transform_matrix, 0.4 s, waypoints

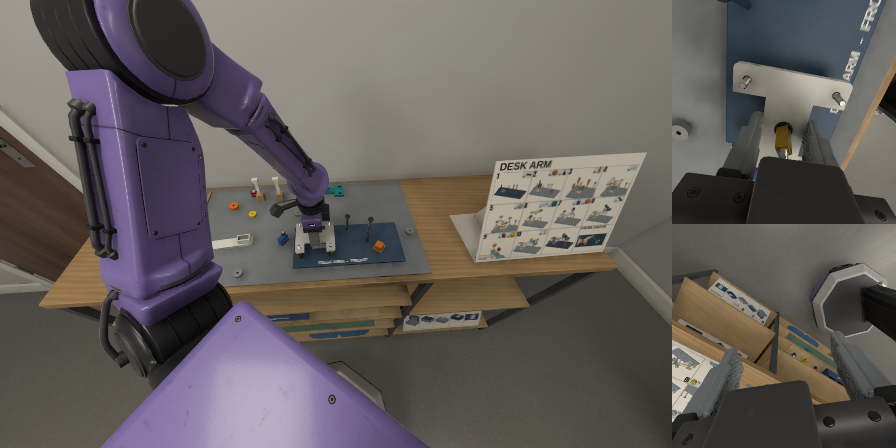R 390 -336 301, 0 0 -100, -99 10 0, 94. L 401 310 73, 0 0 -100, -79 -61 0, 43. Base. Head 34 52. Camera 112 41 615, 52 35 -78, 56 -83 0
right matrix: -0.105 -0.994 0.000 0.390 -0.994 0.105 -0.001 -0.336 0.001 -0.001 -1.000 0.301; gripper: 0.094
left matrix: 0.610 -0.792 0.002 0.401 -0.792 -0.610 -0.001 0.310 0.002 0.000 -1.000 0.073; gripper: 0.043
base: 0.000 0.000 0.000
head: 0.589 0.901

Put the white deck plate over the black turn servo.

right matrix: -0.105 -0.994 0.000 0.391 -0.994 0.105 -0.001 -0.335 0.001 0.000 -1.000 0.301
left matrix: 0.610 -0.792 0.000 0.401 -0.792 -0.610 0.000 0.310 0.000 0.000 -1.000 0.072; gripper: 0.057
